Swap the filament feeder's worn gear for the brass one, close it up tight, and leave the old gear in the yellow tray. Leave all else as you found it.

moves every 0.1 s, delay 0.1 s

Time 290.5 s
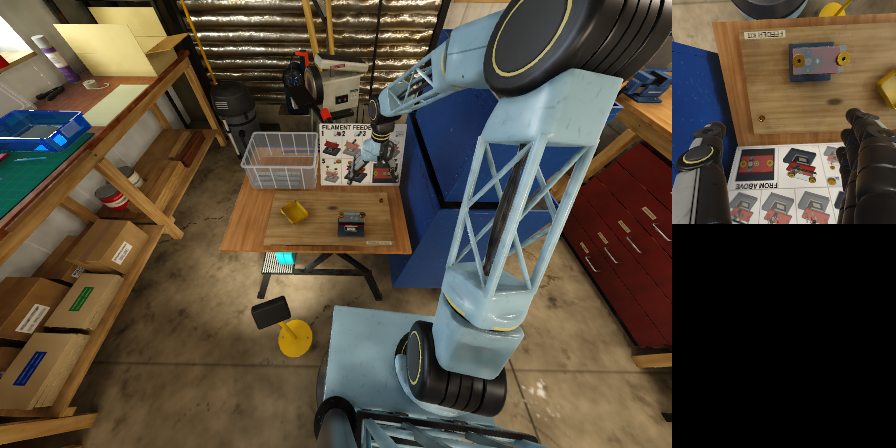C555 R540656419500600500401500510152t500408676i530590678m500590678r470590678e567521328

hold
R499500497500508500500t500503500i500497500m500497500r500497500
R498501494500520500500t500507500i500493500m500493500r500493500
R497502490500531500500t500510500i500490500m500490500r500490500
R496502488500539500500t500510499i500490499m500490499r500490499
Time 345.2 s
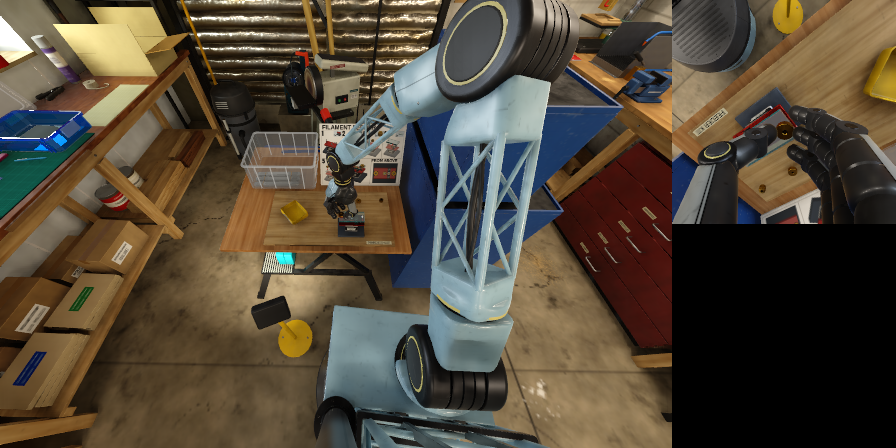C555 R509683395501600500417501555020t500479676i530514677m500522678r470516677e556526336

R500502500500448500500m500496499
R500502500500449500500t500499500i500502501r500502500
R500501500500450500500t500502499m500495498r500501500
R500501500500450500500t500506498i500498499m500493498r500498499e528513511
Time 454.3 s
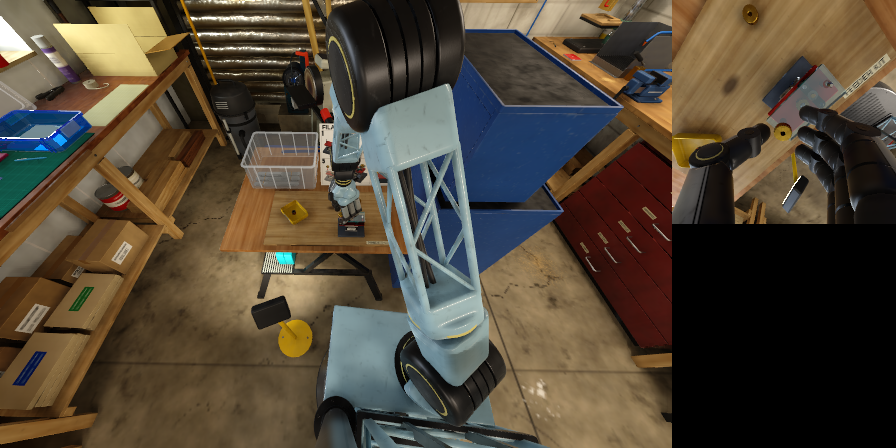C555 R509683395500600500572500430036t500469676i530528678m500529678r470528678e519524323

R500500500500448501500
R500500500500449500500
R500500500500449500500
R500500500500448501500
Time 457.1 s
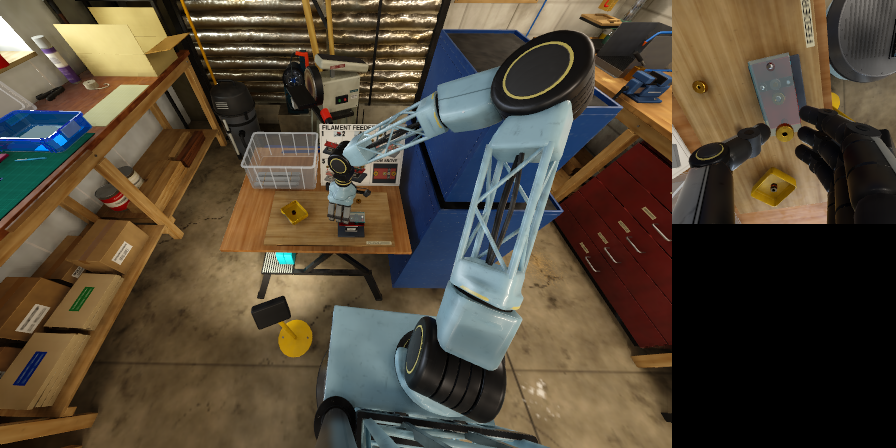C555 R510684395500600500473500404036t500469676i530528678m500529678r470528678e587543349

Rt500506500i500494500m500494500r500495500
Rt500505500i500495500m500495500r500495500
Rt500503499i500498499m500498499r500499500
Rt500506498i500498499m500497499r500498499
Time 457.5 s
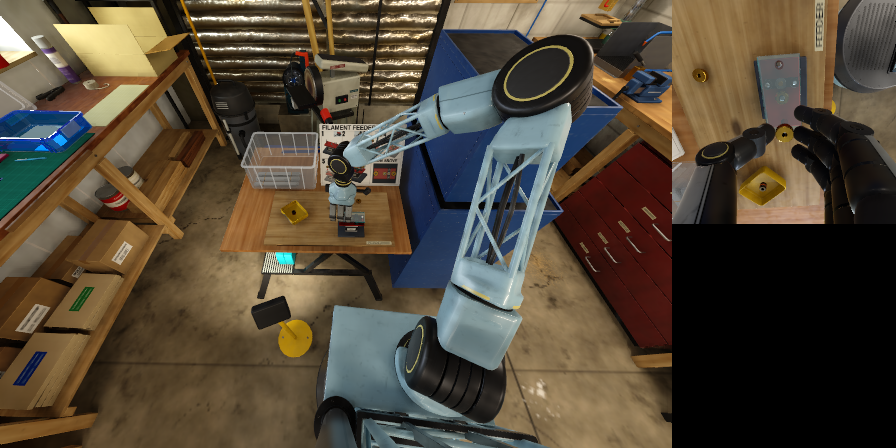C555 R509684395500600500486500401023t500477676i530521678m500522679r470522678e588544349

Rt500509496i500496498m500495498r500497498
R500500500500506500500t500510496m500494498r500496499
R500500500500523500500t500510497i500496499m500492498r500496499
R500499499500540500500t500509497
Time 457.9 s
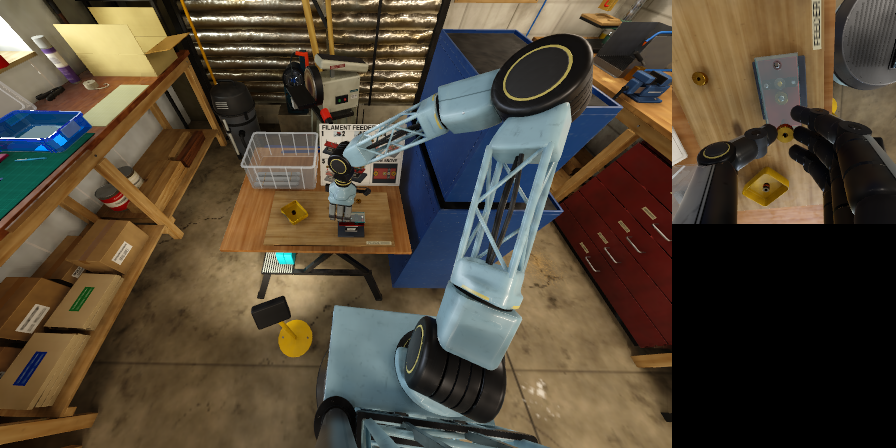C555 R509684396500600500478500402020t500479675i530516676m500522678r470518677e587543349

R500499499500547500500i500498500m500491498
R500499499500547500500r500498500
R499499500500548500500r500499500e478487491
R499499500500549499500t500507498
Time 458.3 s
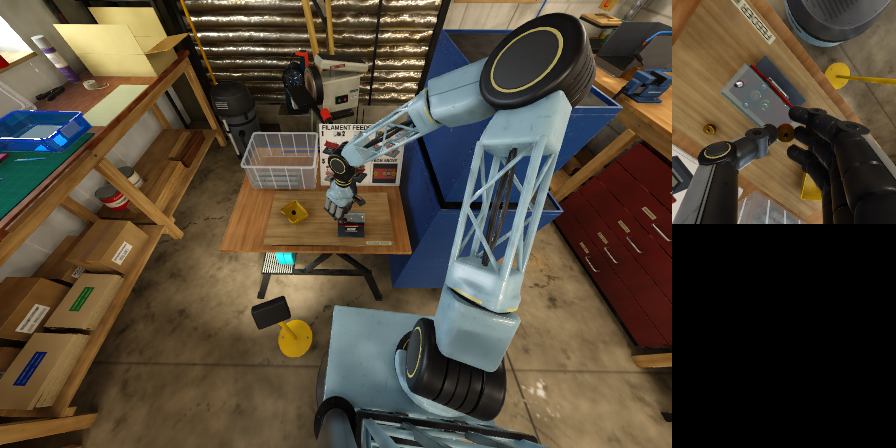C555 R510684395500600500421499438019t500480675i530514676m500523679r470515676e578537345

R499499500500549499500t500506498i500501500m500493497r500501500
R499499501500549500500t500505499m500493498
R500499501501549500500t500504499i500502501m500494498r500502501
R500500501500550500500m500493498
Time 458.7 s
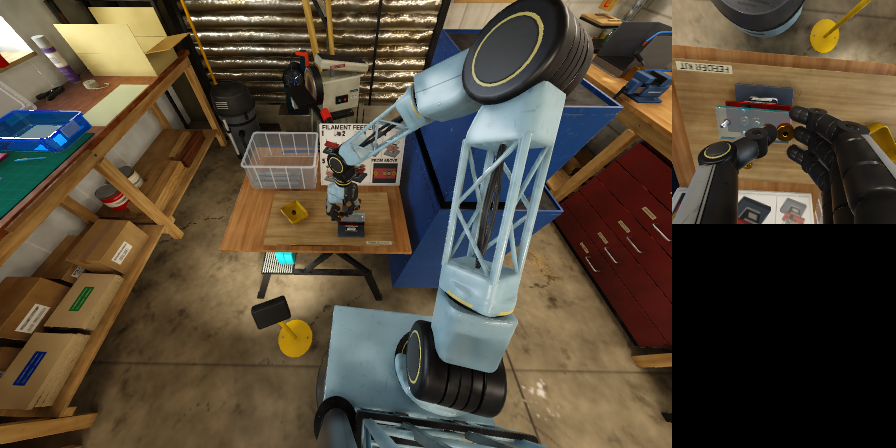C555 R510684395500600499400500508020t500479676i530515676m500523679r470516676e568531341

R500500500500550500500t500504499m500494499e478492492
R500500501500550500500t500503499
R501500501500551499500t500502499i500501500m500495499r500502500
R500500501500552499500i500502500
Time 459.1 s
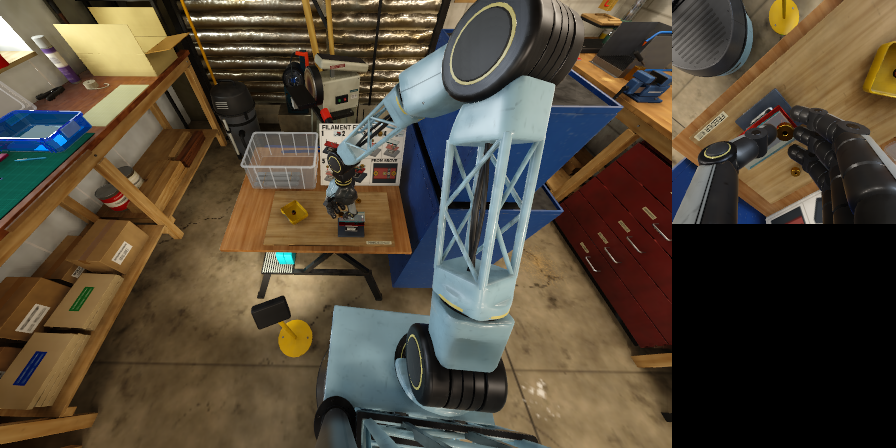C555 R509684395499600500425500567020t500479676i530516677m500522679r470517677e558527337

R500500501500552500500t500502499m500496498
R500499500500552500500t500504499i500501500m500495498
R500500500500552499500t500507498i500498500m500495498r500498500e479496493
R499500500500551499500t500511496i500496499m500494498r500497499
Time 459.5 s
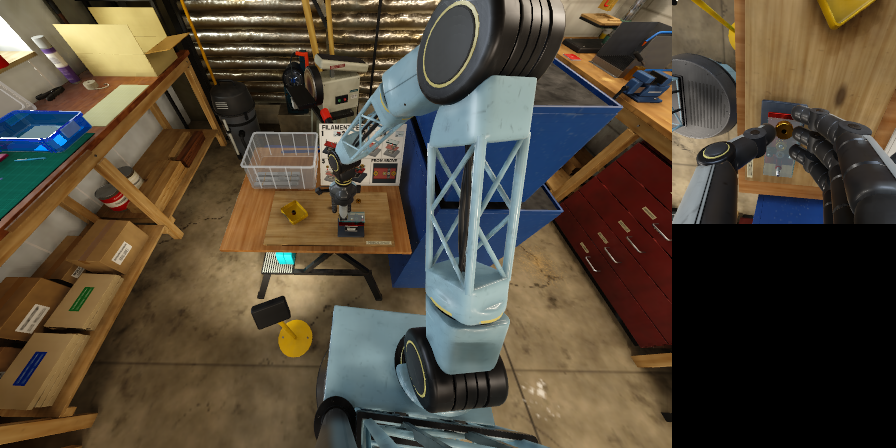C555 R509684395500600499504501600021t500477676i530518677m500521678r470519677e548525334

R500500501501551500500r500497499
R500500501501552500500
R500500502500552499500t500509497i500499500
R500500502500552499500t500508497i500501500
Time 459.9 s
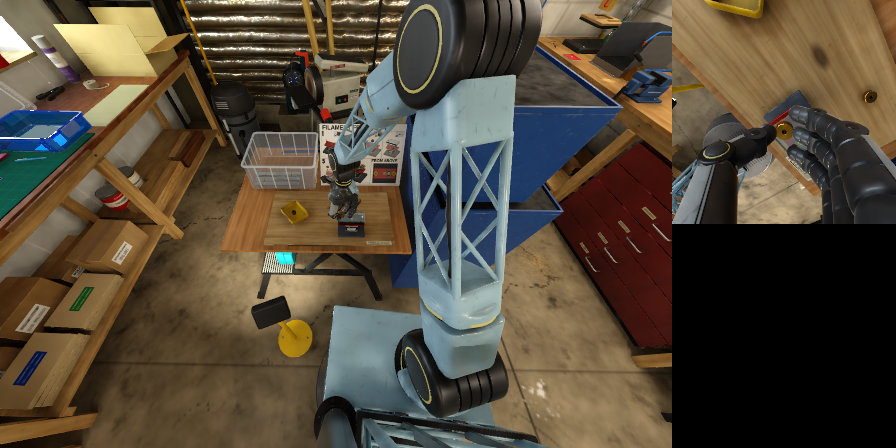C555 R509684395500600500573501569020t500478676i530514676m500521678r470516676e539523330

R501500502500552500500r500500501
R502500502501552500500t500507498m500495499r500501501
R502500501500552499500
R501500500500551499500
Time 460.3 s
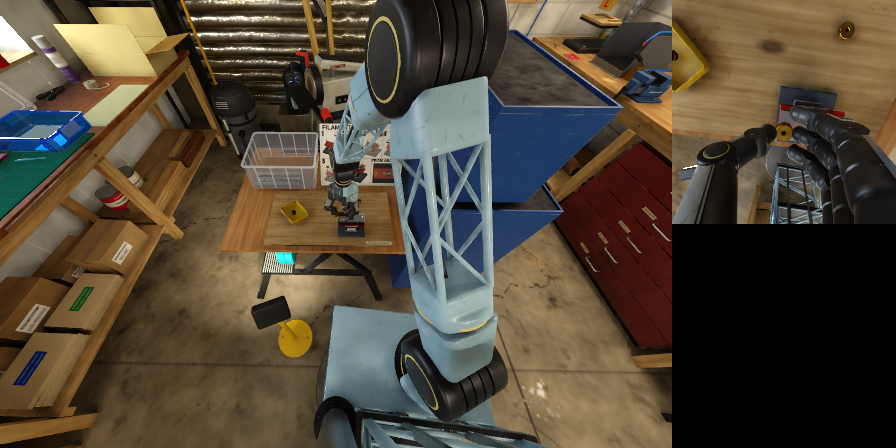C555 R509684395499600500600501498020t500478676i530515677m500521678r470517677e529523327

R501500500500551499500e480502493
R502500500500552499500t500506498r500501500
R502500500500552499500t500505499i500501501
R502500499500547499500t500504499m500496499r500501500
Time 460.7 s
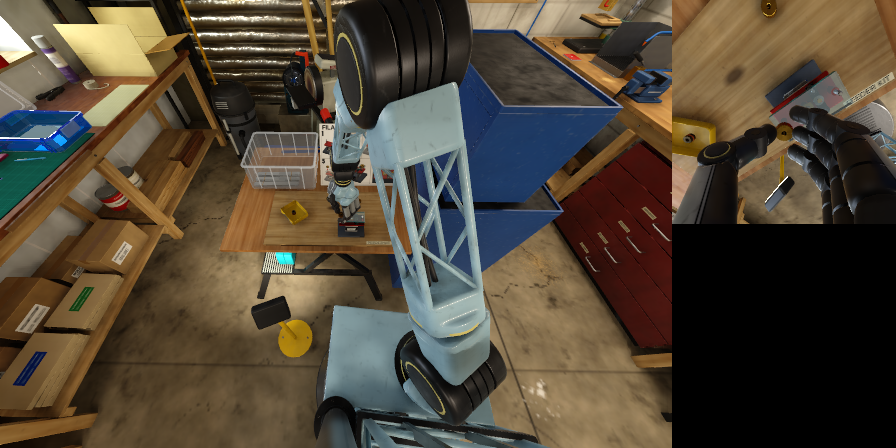C555 R509684395500600500570500428020t500478676i530515677m500521679r470517677e520524324

R501500499500528500500i500501501
R501501499500509500500t500503499i500501500r500501500
Ri500501500
Rt500502499m500497498r500502500
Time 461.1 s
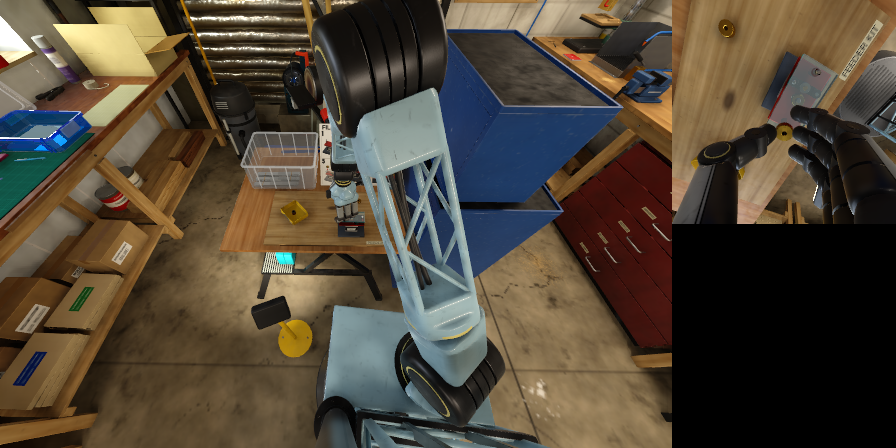C555 R509684395500600500541500409020t500478676i530517677m500522679r470518677e514525321

Rt500501499m500498499r500501500
Rt500501500m500499500r500499500
R501500500t500501500m500501501r500499500
Rt500499500r500501500
Ri500501500m500501500
Rt500499500i500502500m500502500r500502500
Rt500497500i500504500m500504500r500504500
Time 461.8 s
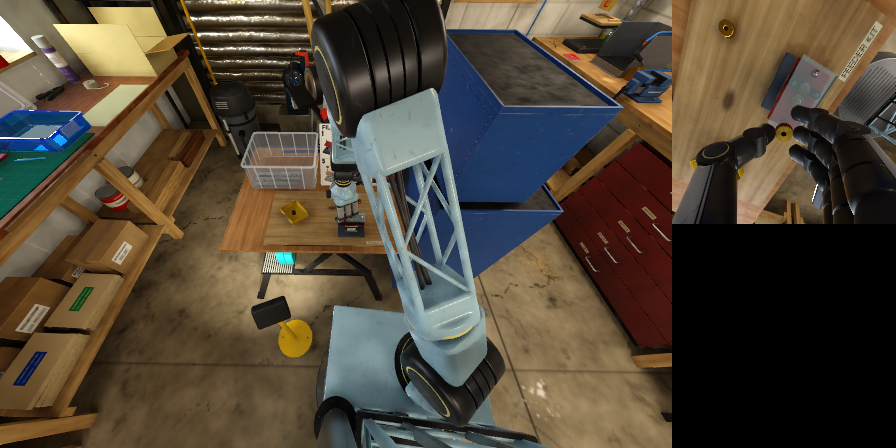C555 R509684395500600500541500409023t500476676i530518678m500523679r470519677e514525322

Rt500493499i500509500m500506499r500507500
Rt500492499i500509500r500507500
Rt500495500r500505501
Rm500501500r500503501
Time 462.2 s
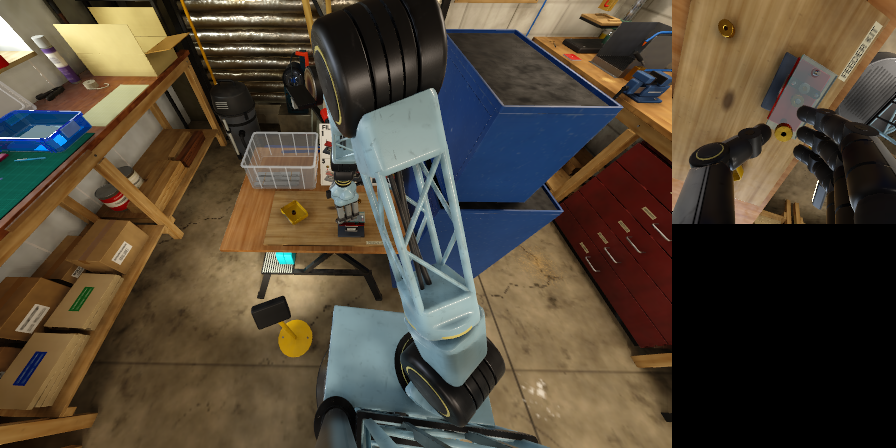C555 R509684395500600500541500409035t500470676i530526678m500528678r470526677e514525322

Rt500500501
Rt500501500r500501500
R500498500
R499497500500495500500
R500498500500477500500
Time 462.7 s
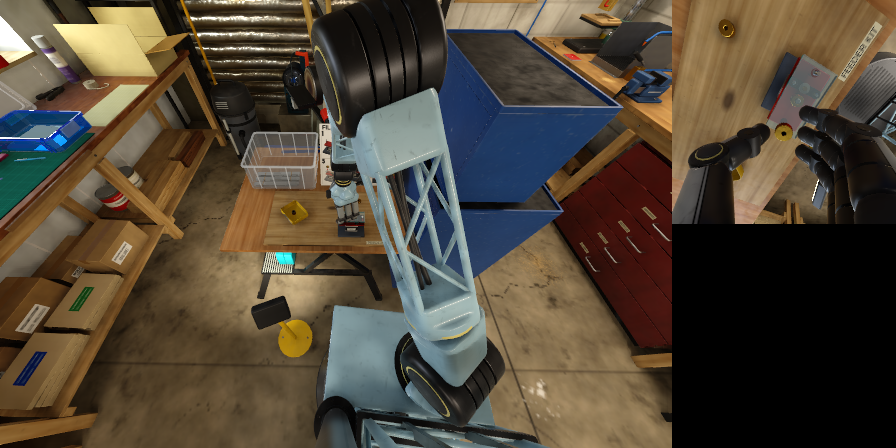C555 R509683395500600500542500409036t500469676i530528678m500529678r470528678e514525321

R501500500500458500500
R501500500500449500500
R500499500500448500500
R500499500500448500500
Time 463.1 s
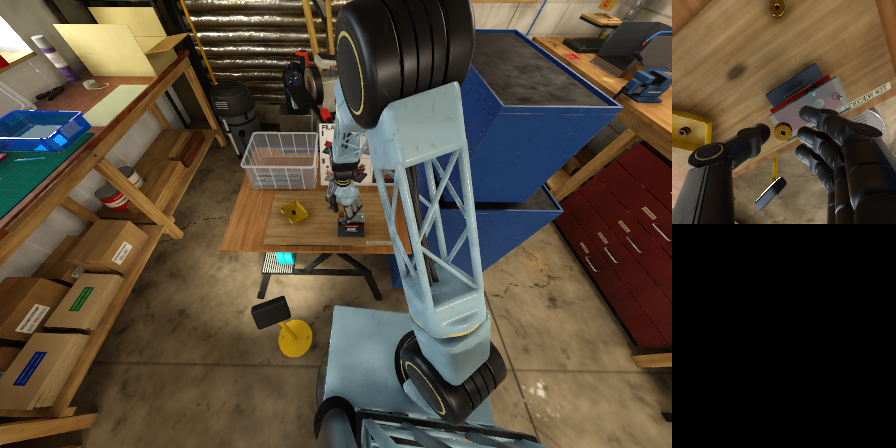C555 R509683395500600500587500450036t500469676i530528678m500529678r470528678e520524323

R501500500500449500500
R501500500499449501500
R500500500499448501500e526500509
R500500500500448500500
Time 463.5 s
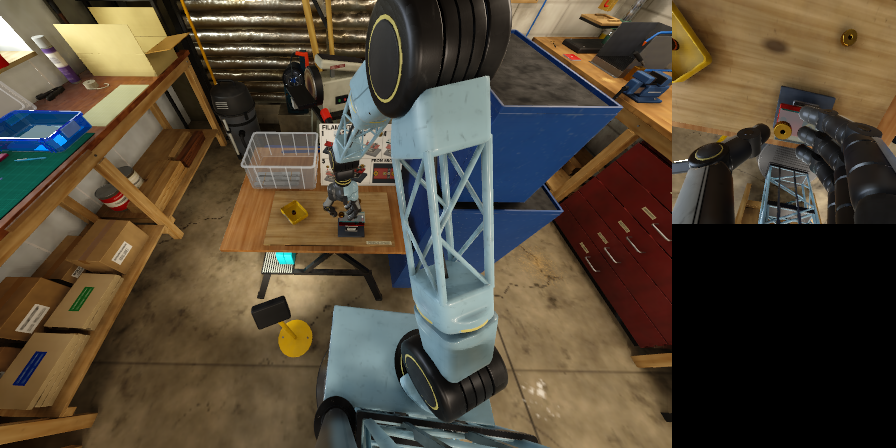C555 R509683395500600500597500525036t500469676i530528678m500529678r470528678e530523327

R500500499500449500500
R499499499500449501500
R501500500500448501500
R502500500500448500500e526502510
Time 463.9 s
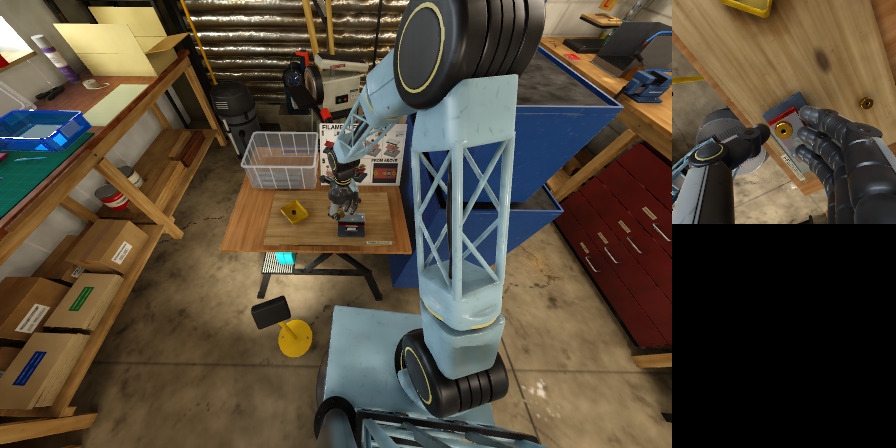C555 R509683395500600500551500586036t500469676i530528678m500529678r470528678e539523329

R501500500499449500500
R500500500499449500500
R500500500500448501500
R500500500500448501500
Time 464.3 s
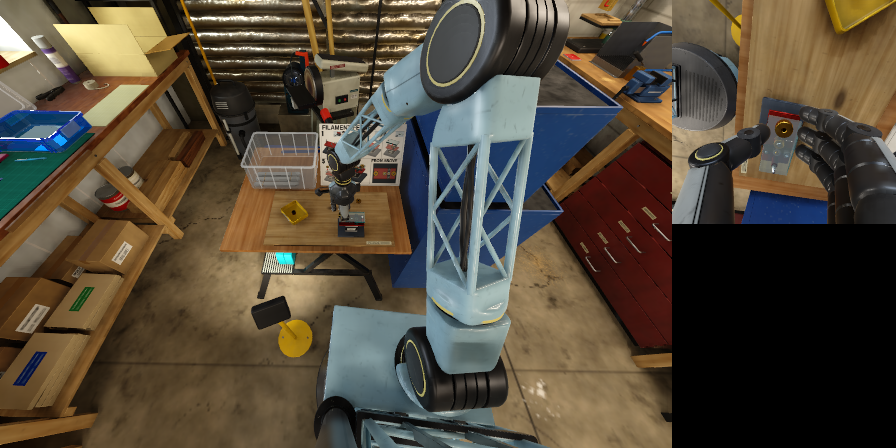C555 R509683395500600500476500597036t500469676i530528678m500529678r470528678e549524334

R501500500500449500500
R500500500500449500500
R500500500500450500500
R500500500499451500500
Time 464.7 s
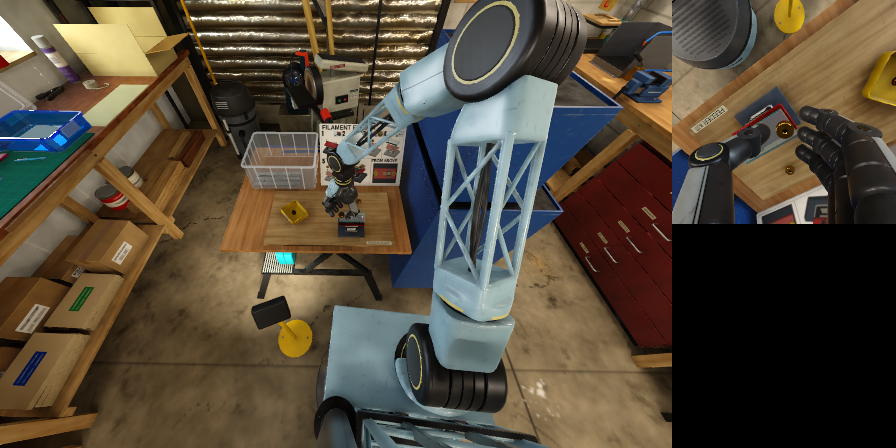C555 R510683395500600500420500560036t500469676i530528678m500529678r470528678e559527337

R499500500499451500500e527511510
R500500500500450500500
R501500500500451501500
R500500500500451501500
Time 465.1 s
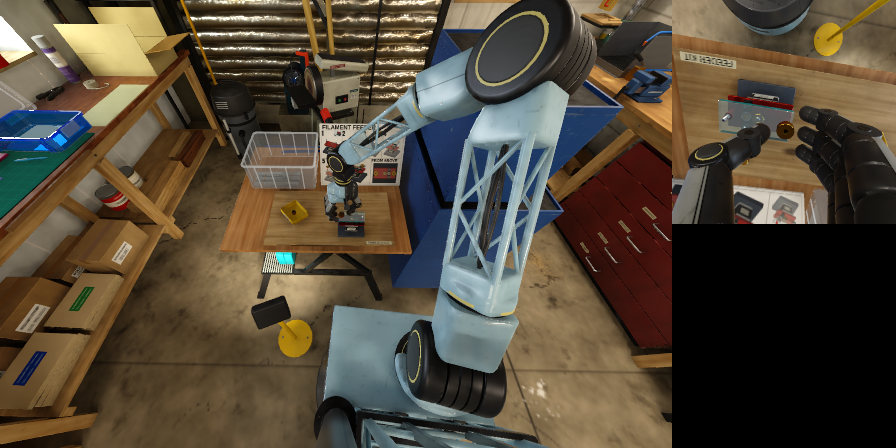C555 R510683395500600500402500481036t500469676i530528678m500529678r470528678e569531341

R500501500500451500500
R500501500500452500500
R500502500500453500500
R500502500500453500500e524518511
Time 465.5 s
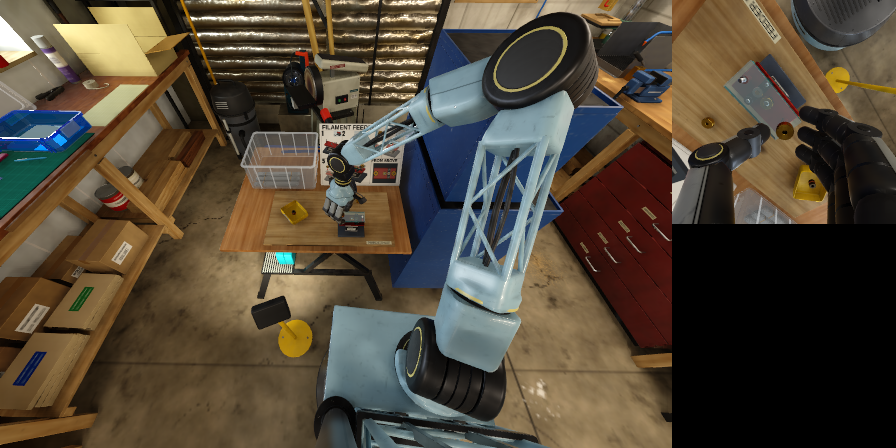C555 R509683395500600500439500420036t500469676i530528678m500529678r470528678e579536345

R500502500500456500500t500502500i500499501m500498500r500498500
R501501500500473500500t500505500i500496501m500495500r500495500
R500501500500491500500t500505500m500495500r500495500
Rt500505500i500494500m500495500r500495500
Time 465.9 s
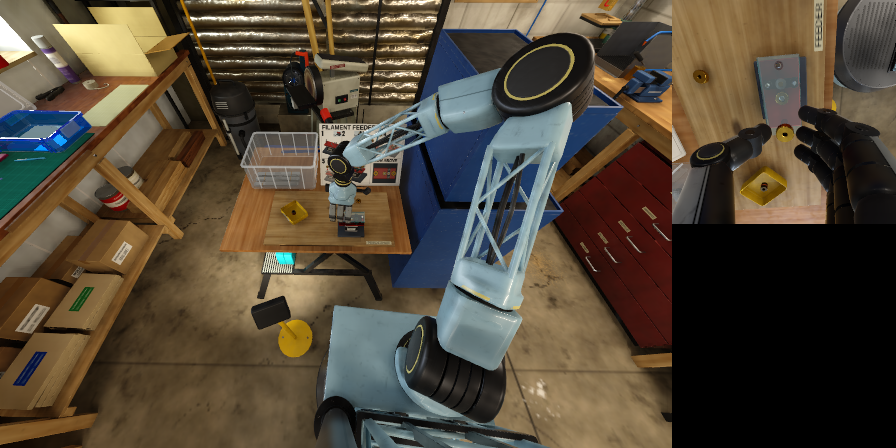C555 R510684395500600500486500401031t500472676i530526679m500526678r470526678e587543349

Rt500505500i500494500m500495500r500495500
Rt500501500i500498500m500499500r500499500
Rt500503499i500499499m500498499r500499499
Rt500506497i500498498m500496498r500498498
Rt500510496i500495498m500494498r500495498
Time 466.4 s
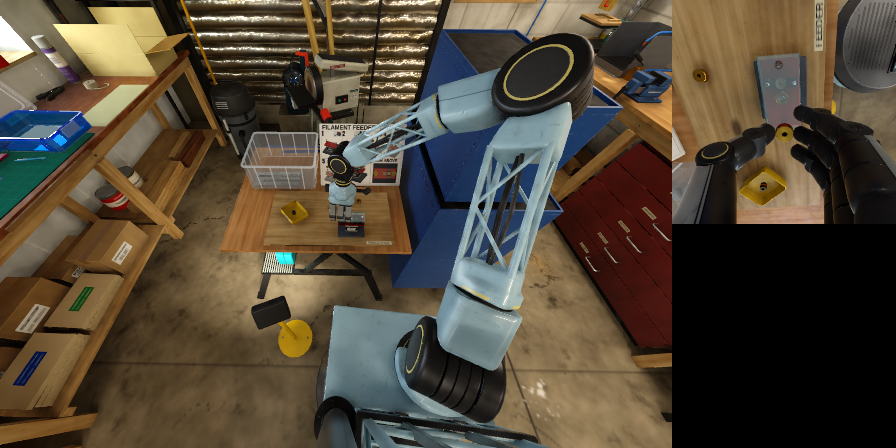C555 R509684395500600500486500401023t500476676i530521679m500523678r470521678e587543349

hold
R500499500500503500500m500493498
R500499499500519500500i500498500r500498500
R500500499500537500500m500492498
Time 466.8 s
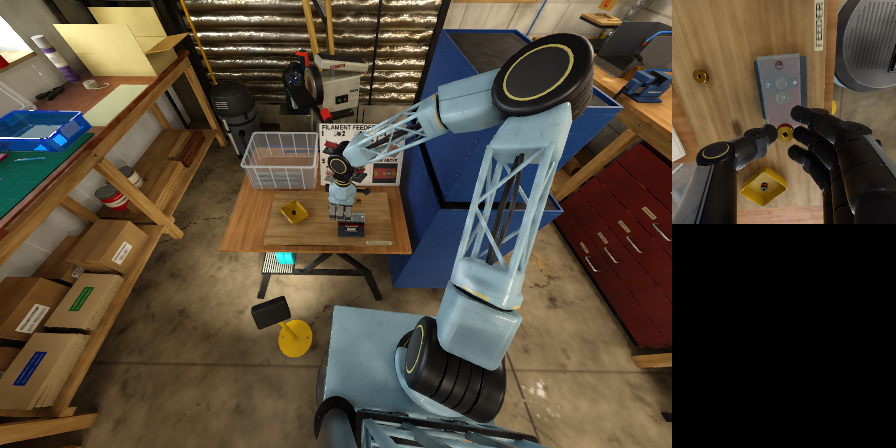C555 R509684396500600500484500401020t500479674i530517676m500522678r470517676e587543349

R499500499500546500500t500507498
R500500499500548500500t500508498i500499500r500499500e479486491
R499500499500548500500
R499500500500548500500m500491498r500499500
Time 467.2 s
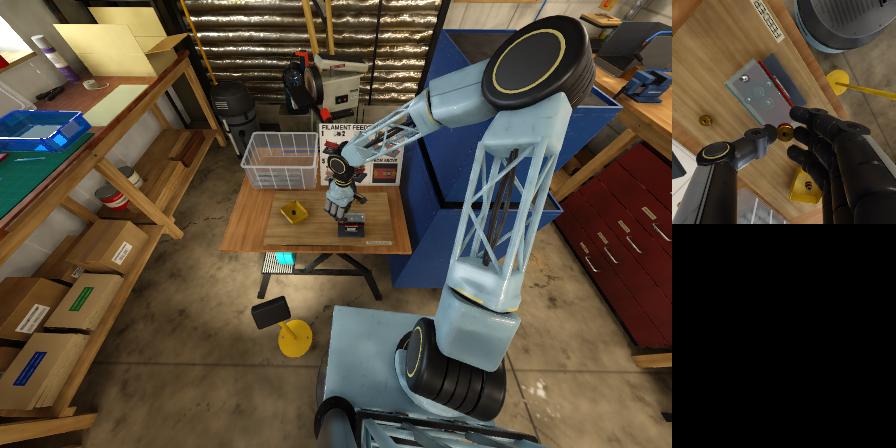C555 R510684395500600500429500429019t500480674i530515677m500522678r470516676e579537345

R499500500500549500500i500499499
R499500501500550500500i500499500m500490497r500499500
R499500501500549500500
R500500501500549500500
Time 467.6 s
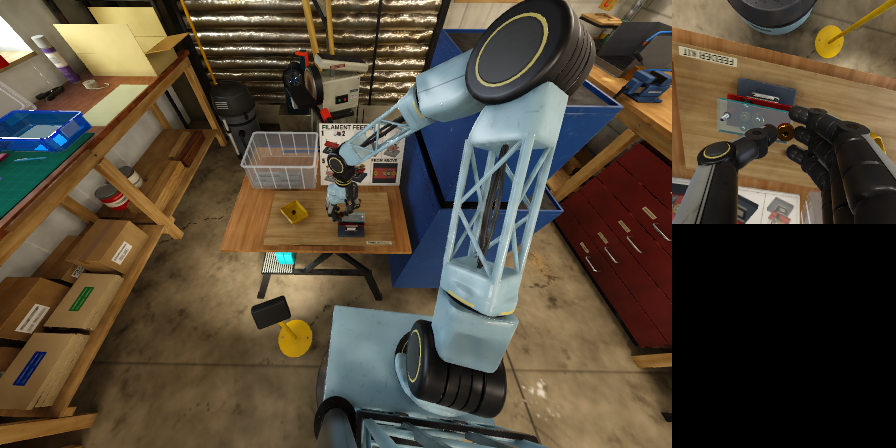C555 R510684395500600500400500495019t500480675i530514676m500522679r470515676e568531341

R500500501500550500500t500507498m500491497e479492493
R500500501500550500500t500506498r500501500
R500500502500551500500i500501500
R500500502500552499500t500505498m500492497
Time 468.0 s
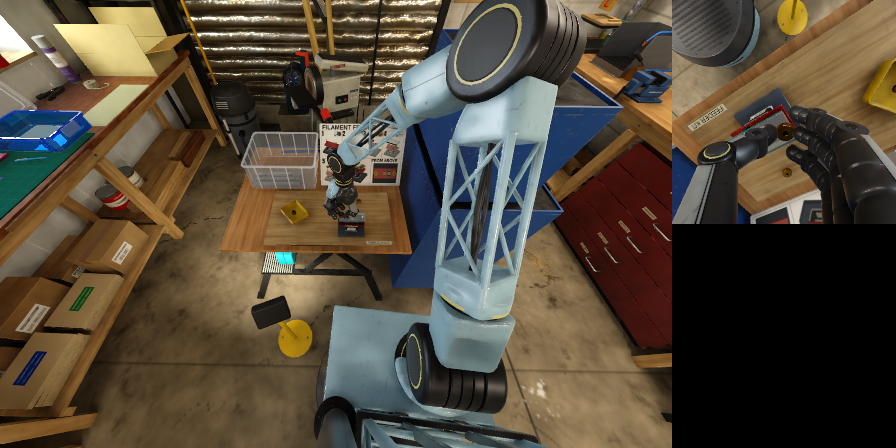C555 R509684395500600499423500564019t500480675i530514676m500522678r470515676e559527338

R501500502500552499500
R502500502501552500500t500506498
R502500501501552500500t500509498i500499500m500492498r500499501
R502500501500552499500t500510497m500492498r500499500
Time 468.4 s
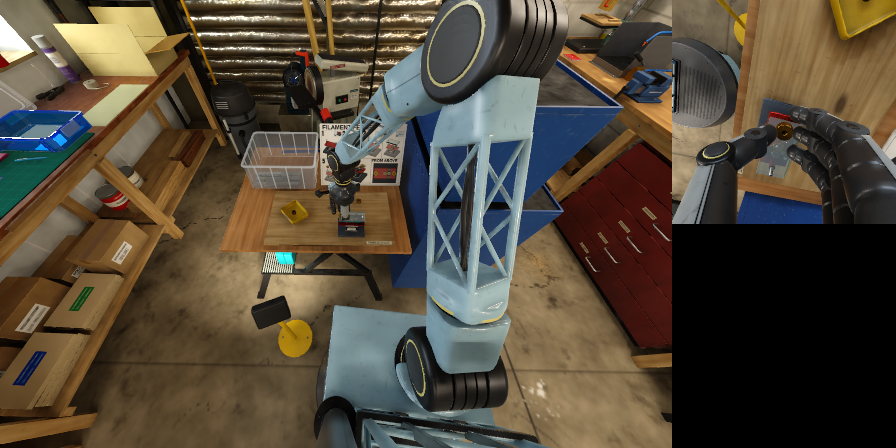C555 R509684395500600499480501598019t500479675i530515676m500521678r470515676e549525334

R501500501500552499500e480498493
R501500501500552500500t500508497
R502501501500552500500t500507498i500501500m500493498r500501500
R502501501500552499500t500506498
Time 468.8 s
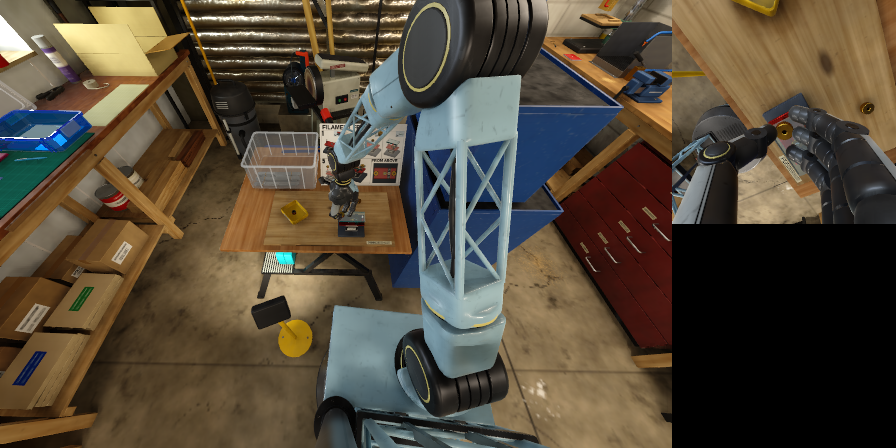C555 R509683395499600499563501578019t500479675i530514676m500521678r470514676e540523330

R502501501500552499500t500505498m500494498
R502501500500552499500i500501500r500501500
R502501500500551499500t500506498
R501501500500551499500t500508497
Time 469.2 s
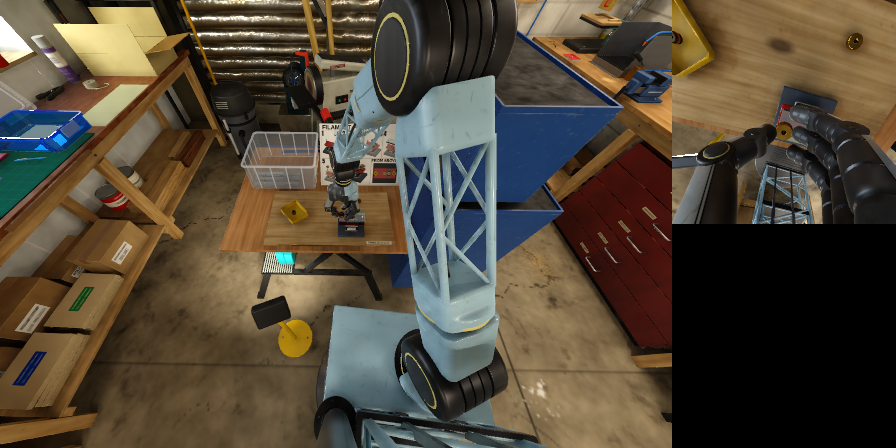C555 R509683395499600499599501511020t500478676i530515677m500521678r470515676e530523327

R501501500500552499500t500510497i500499500m500493498r500499500
R502501500500552499500i500498500
R502501499500552499500t500510497r500498500
R502501499500549499500t500509497i500499500r500499500
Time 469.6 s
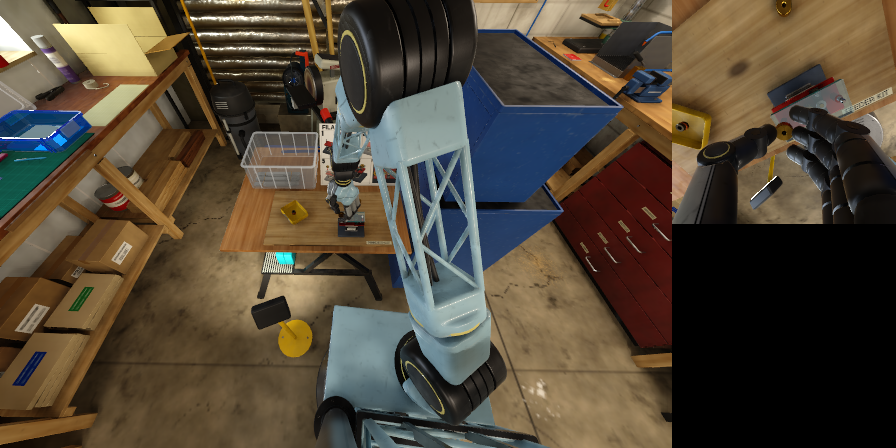C555 R509683395499600500584500446019t500479675i530515677m500521678r470515676e520524324

R501501499500532499500t500507498i500501500r500501500e487503497
R501501499500512500500t500506498m500494498
R502501499500502500500t500504499i500502501r500502501
R501501499
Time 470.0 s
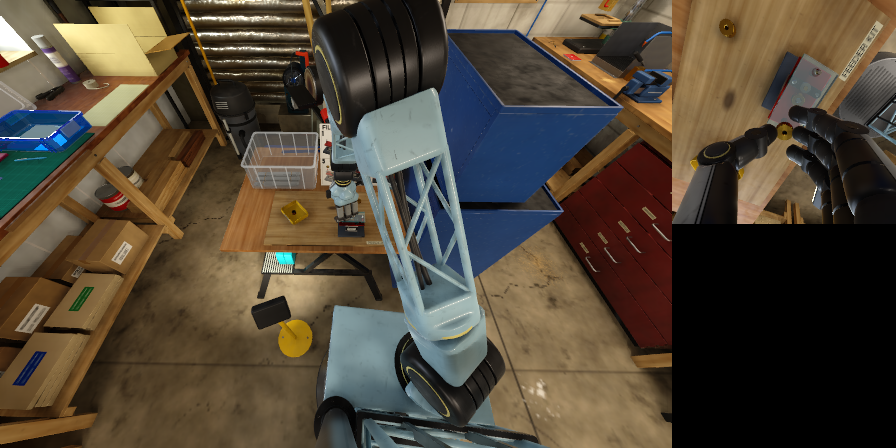C555 R509684395500600500541500409019t500479675i530514677m500521678r470515676e515525322

hold
Rt500503499m500496499
Rt500501500m500498500
R500501500t500500499m500501500
Rt500499500
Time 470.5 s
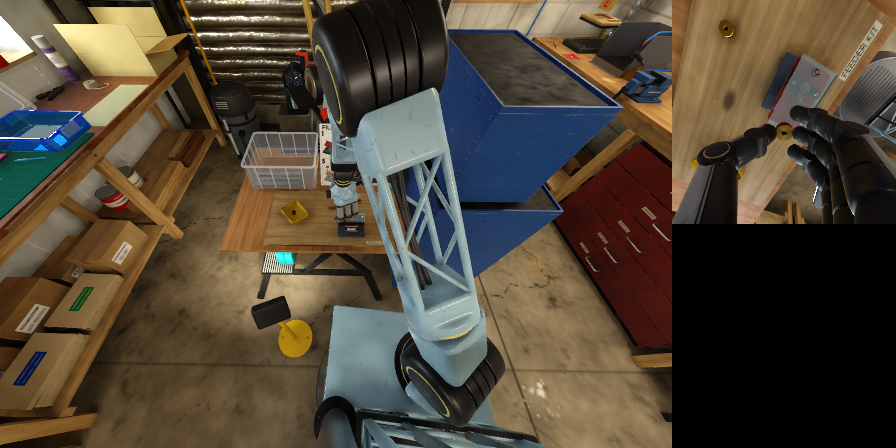C555 R509684395500600500541500409021t500478676i530516677m500522679r470517677e514525322

Ri500501500m500501500r500501500
Rt500499500i500502500m500501500r500502500
Rt500497500i500504500m500503500r500504500
Rt500493500i500509500m500506500r500508500
Rt500491500i500510500r500509500
Rt500495500r500507501
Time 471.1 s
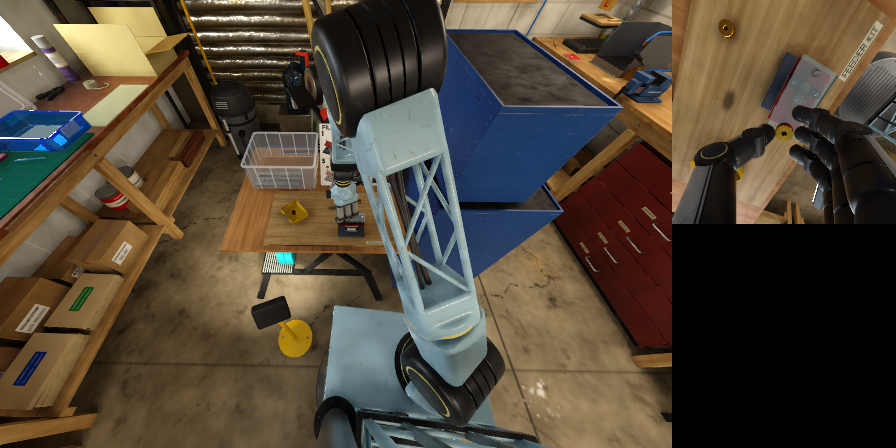C555 R509684395500600500541500409028t500474676i530520677m500526679r470521677e514525322

Rr500504501
hold
Rr500501500
R500498500i500501501r500501500
R500497499500498500500
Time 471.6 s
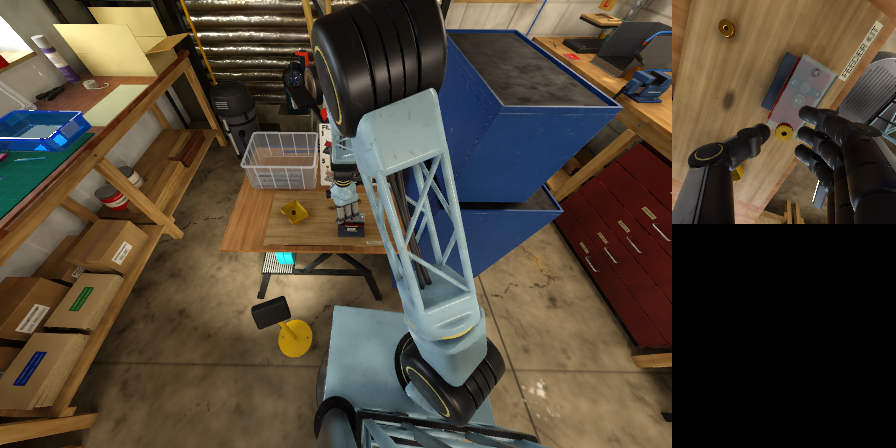C555 R509684395500600500541500409036t500469676i530528677m500529679r470527678e514525322

R500497499500481500500
R500499500500460500500
R501500500500450500500
R500500500499448500500
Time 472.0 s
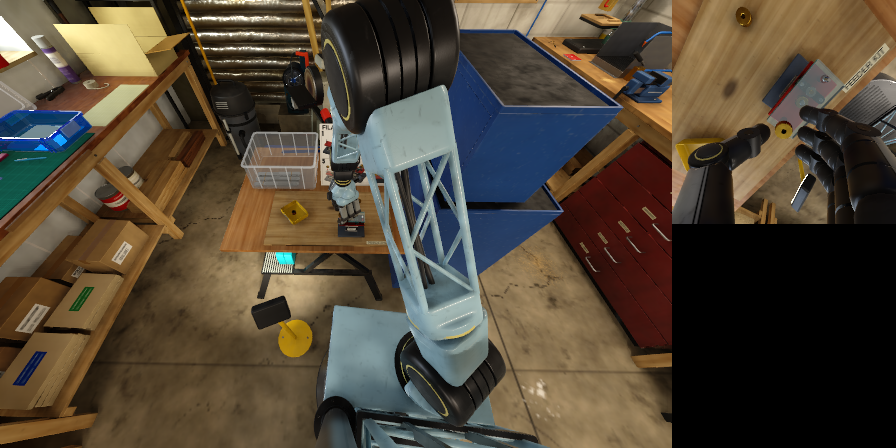C555 R509683395500600500566500425036t500469676i530529678m500529679r470528678e518524322

R500499500499448500500
R501500500500448501500
R501500500500449501500
R500500500500449500500
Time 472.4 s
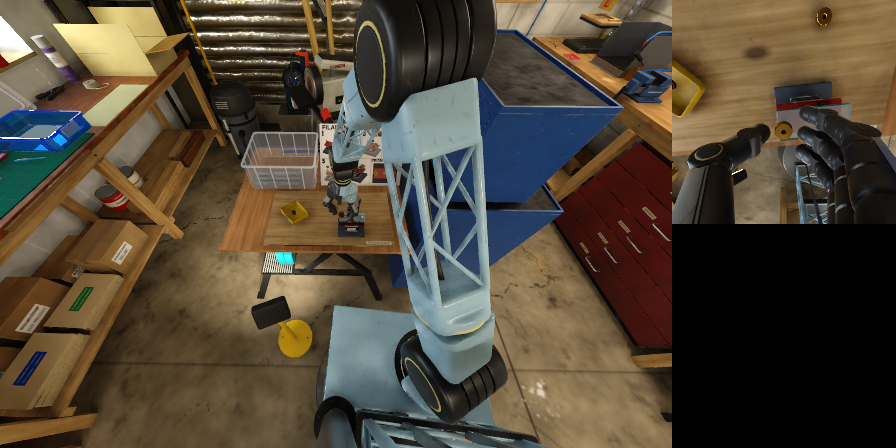C555 R509683395501600500599499483036t500469676i530529678m500529679r470528678e527523326

R499500500500448500500
R500500499500448501500
R501500500500449501500
R501500500500449500500e526502509
